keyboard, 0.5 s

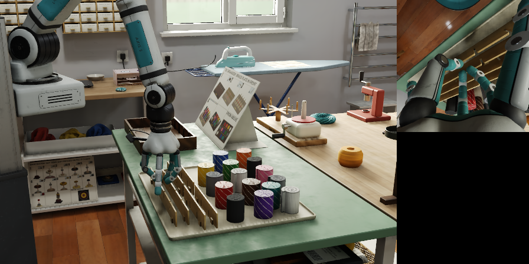R -110 523 1286, 0 100 0, 96 0 29, 13, tips 0 -12 143, 111 -36 131, 9 13 144, -9 13 144, -111 -36 131. Base. Camera 1396, 0 28 96, 100 1 0

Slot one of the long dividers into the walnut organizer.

> a1 f1 z9 thumb 0 -12 7 index 6 -1 -5 middle 5 7 5 ring -5 7 5 little -6 -1 -5
